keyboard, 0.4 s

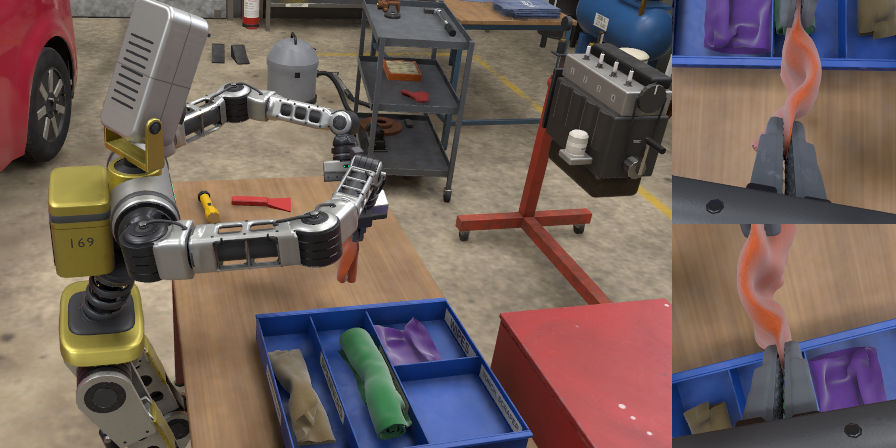R 114 884 1531, 1 94 34, 97 -9 22, 4. L 97 878 1633, 12 88 -46, -99 10 -7, 4. Base. Camera 1130, 4 49 87, 100 -7 0

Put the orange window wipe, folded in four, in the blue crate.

R> d7 r1 s8 k4 l2 x1 L> d1 f4 s7 q8 x2
